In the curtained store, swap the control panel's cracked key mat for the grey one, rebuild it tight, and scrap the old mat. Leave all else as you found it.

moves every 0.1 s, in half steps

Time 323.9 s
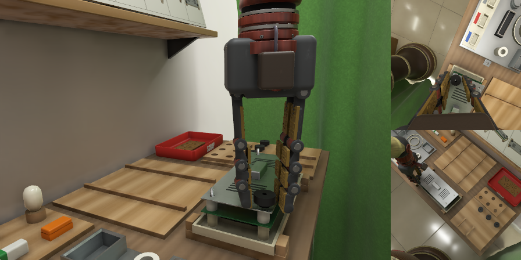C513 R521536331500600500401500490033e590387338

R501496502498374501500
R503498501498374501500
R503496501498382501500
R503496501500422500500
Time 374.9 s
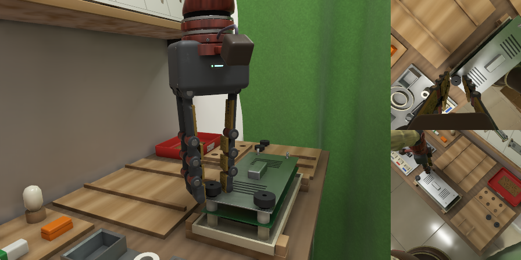C513 R505535340500600500589500546032e581393342

R503498501500374500500
R503496501498374501500
R503496501498372501500
R501496502500372500500
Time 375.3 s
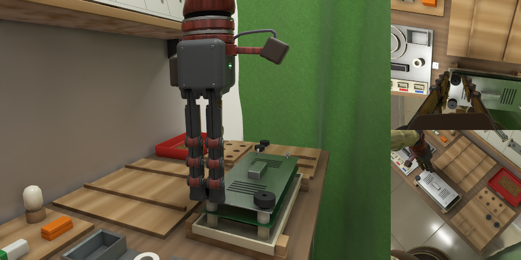C513 R505535339499600500519501598032e581393342

R501498502500374500500
R502496499500374500500
R503496501500374500500
R503496501500374500500
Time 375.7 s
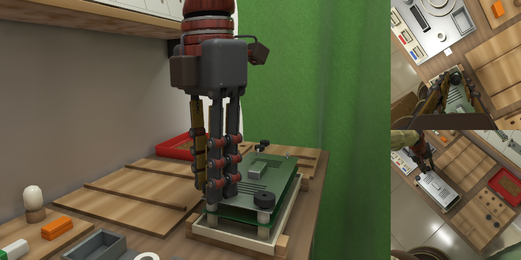C513 R505535339500600500435500576032e581393342

R503498501500374500500
R500498500498372501500
R500496500497372499500
R503496501500374500500
